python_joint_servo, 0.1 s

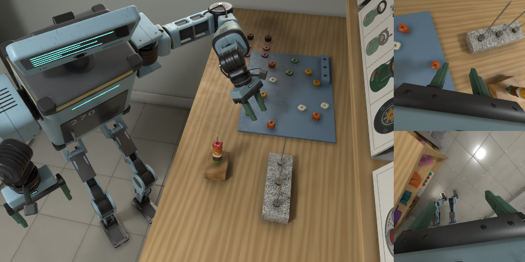R joints 4 133 39 112 128 -81 43, 432 -291 242, 0 0 -100, 0 -100 0, 110. L joints 104 88 -68 128 -113 74 53, 479 431 137, 57 10 -82, 17 -99 0, 48. Torso joints 380. Base. Camera 1048 -246 1055, -53 38 -76, 62 78 -4
right.servo_j([0.068, 2.316, 0.685, 1.962, 2.227, -1.420, 0.754])
right.gripper.move(0.110)
left.servo_j([1.821, 1.540, -1.187, 2.239, -1.978, 1.287, 0.917])
left.gripper.move(0.048)
torso.move(0.380)
base.move(0.000, 0.000, 0.000)

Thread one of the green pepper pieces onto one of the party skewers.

left.servo_j([1.760, 1.738, -1.226, 2.305, -1.936, 1.113, 0.807])
